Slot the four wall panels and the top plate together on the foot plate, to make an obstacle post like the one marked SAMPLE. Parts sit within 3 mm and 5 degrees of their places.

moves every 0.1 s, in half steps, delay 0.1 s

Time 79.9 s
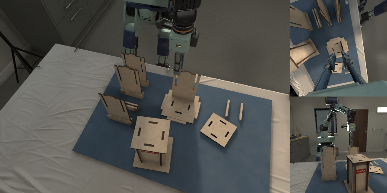C558 R516643368500600500532500595024e510540450

R420496478
R422500479
R423500476
R423500476
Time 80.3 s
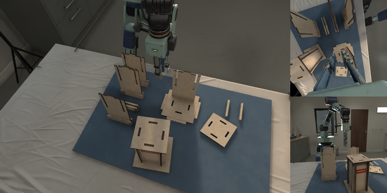C558 R498642363500600500532500595024e502542445

R423502476
R425504476
R423504473
R424502472
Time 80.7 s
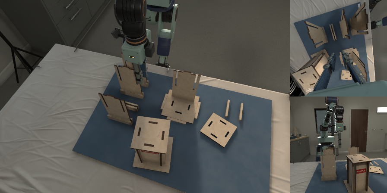C558 R481642357500600500532500595024e494547440

R425502469
R423502467
R425506466
R432510468
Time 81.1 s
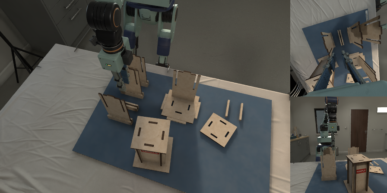C558 R465642350500600500532500595024e484556434

R447516474
R463520481
R484514490
hold
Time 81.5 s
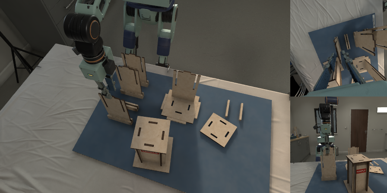C558 R454646345500600500532500595024e478564430

hold
hold
hold
R500508500
